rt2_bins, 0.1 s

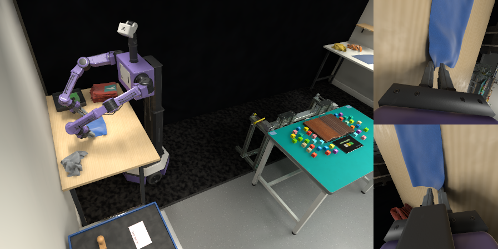R 455 -159 828, -59 21 -78, 78 -9 -62, 16. L 490 127 831, -63 -17 -76, -78 10 62, 16. Base. Camera 761 1651 2219, -47 -60 -65, -83 56 8

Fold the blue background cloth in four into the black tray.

0 132 127 135 127 120 128 212 131 128 135 127 121 128 212 128 128 128
